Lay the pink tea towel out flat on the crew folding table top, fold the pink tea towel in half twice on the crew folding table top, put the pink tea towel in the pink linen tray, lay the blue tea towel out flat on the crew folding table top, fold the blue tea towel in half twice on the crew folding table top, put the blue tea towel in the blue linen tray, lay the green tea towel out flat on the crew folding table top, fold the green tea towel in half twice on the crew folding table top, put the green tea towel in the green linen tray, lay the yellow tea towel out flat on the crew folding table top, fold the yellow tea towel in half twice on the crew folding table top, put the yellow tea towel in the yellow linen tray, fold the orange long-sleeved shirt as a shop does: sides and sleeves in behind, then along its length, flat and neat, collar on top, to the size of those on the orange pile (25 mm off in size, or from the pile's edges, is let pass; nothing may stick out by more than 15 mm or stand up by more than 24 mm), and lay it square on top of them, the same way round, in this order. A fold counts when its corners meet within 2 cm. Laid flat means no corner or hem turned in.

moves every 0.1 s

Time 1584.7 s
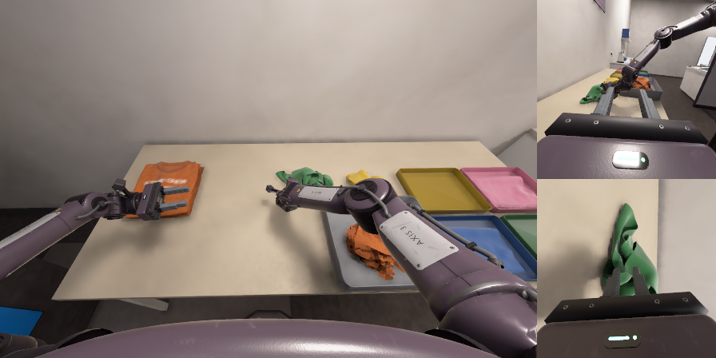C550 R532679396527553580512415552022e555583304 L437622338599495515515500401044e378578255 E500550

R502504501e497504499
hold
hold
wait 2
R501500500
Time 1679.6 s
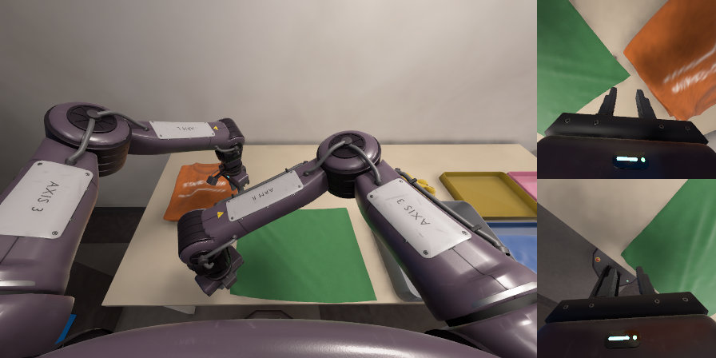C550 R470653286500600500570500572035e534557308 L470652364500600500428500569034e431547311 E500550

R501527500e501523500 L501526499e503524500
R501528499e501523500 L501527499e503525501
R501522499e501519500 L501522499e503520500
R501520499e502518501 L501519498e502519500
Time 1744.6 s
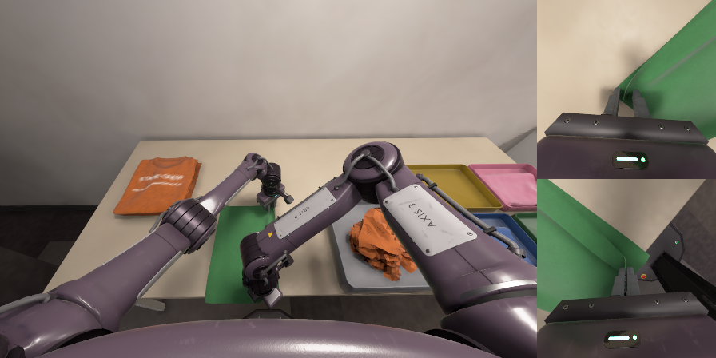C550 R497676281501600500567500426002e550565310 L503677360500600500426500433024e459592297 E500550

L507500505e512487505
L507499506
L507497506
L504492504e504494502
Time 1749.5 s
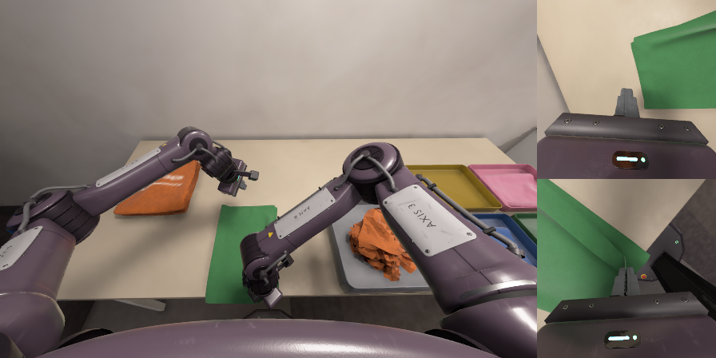C550 R497676281501600500567500426002e550565310 L476640357521593531471536411000e404579293 E500550

L467534445484492499500e470486483
L470529445484491499500e474486483
L474524448485491499500e478488484
L479519452486492499500e482489486
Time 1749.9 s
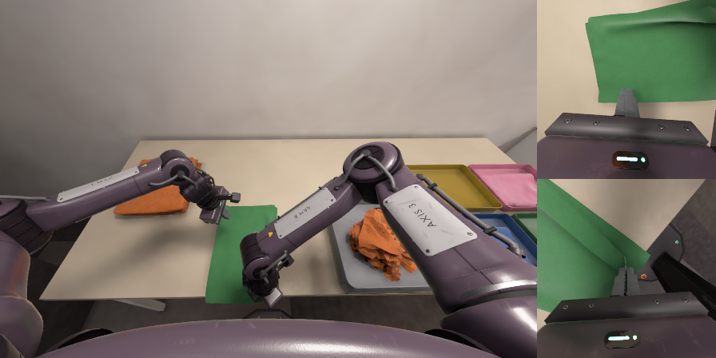C550 R497675282501600500567500426002e550565311 L463652334520597512484515402000e391573285 E500550

L484515459488494499500e487491488
L488511468490495500500e491493491
L492507478493496500500e494495495
L496504488
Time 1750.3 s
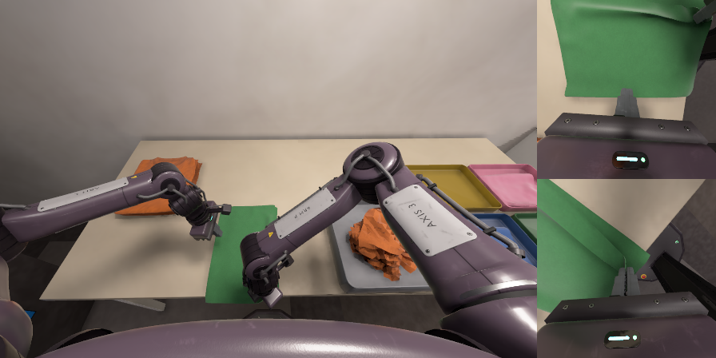C550 R497676282501600500567500426002e550565311 L458656321521598501492502400000e386570280 E500550

L500501495499500500500
L501500499
hold
hold
hold
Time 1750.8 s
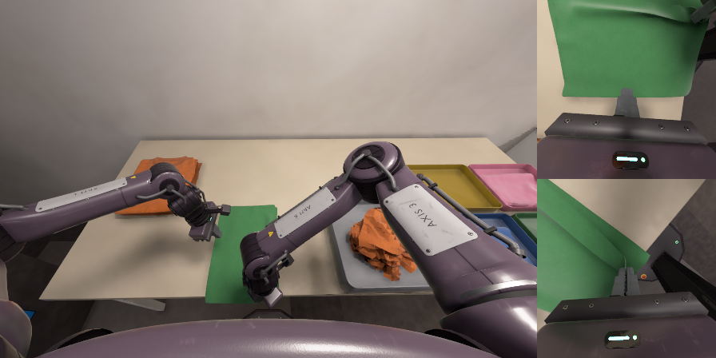C550 R497675282501600500567500426002e550565311 L458656321521598500491502400000e386570279 E500550

hold
hold
L501501500
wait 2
L501502495
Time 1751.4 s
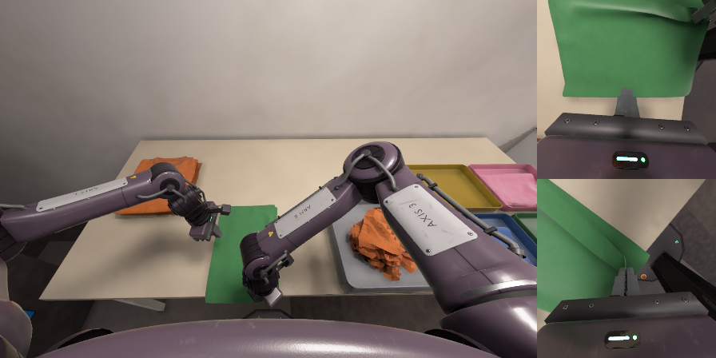C550 R497675282501600500567500426002e550565311 L458656321521598500491502400000e386570280 E500550

L501504490
L501507481
L501509473
L500511469
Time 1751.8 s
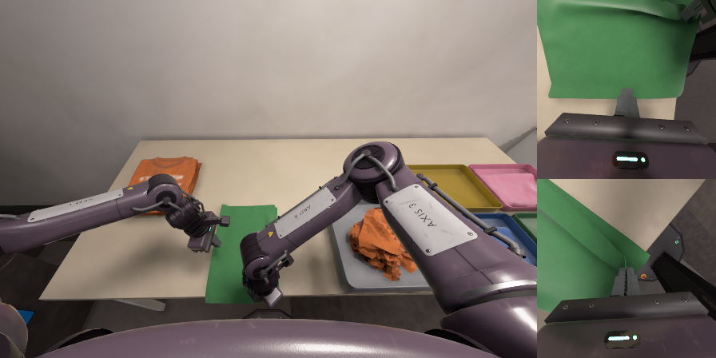C550 R497675282501600500567500426002e550565311 L458659312521598500491502400000e384571276 E500550

L500512468
L501512468
L502512469
L501514471
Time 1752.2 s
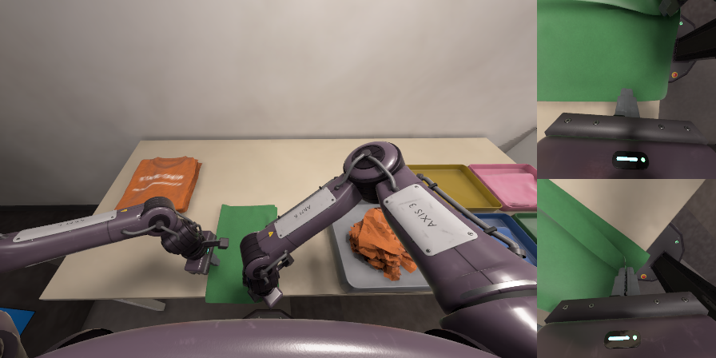C550 R497675282501600500567500426002e550565311 L458664299521598500491502400000e381572270 E500550

L500516474
L500518480
L501520486
L501520490
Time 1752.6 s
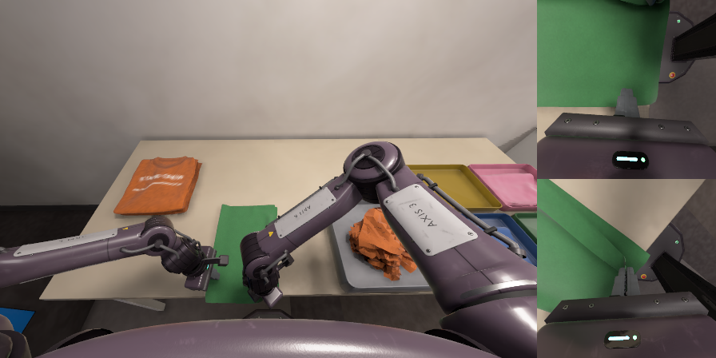C550 R497675282501600500567500426002e550565311 L458671292521598500491502400000e380575266 E500550

L501517493
L502513496e502501502
L501509498
L501506499
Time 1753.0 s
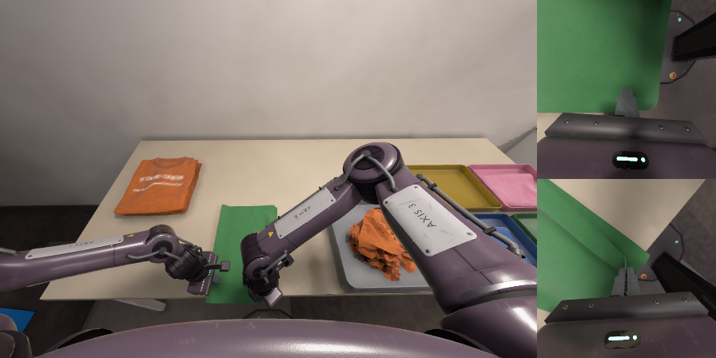C550 R497676282501600500567500426002e550565311 L458678290521598500491502400000e381577266 E500550

L500504498
L500502499
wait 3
R502501499
R505500499
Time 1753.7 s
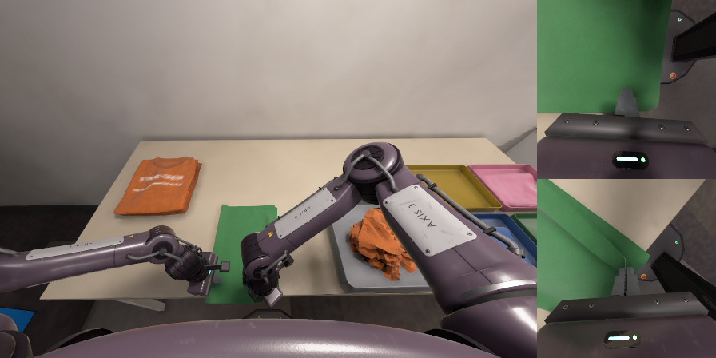C550 R497676282501600500567500426002e550565311 L458678290521598500491502400000e381577266 E500550

R507500499
R507500499
R507500500
R508500500
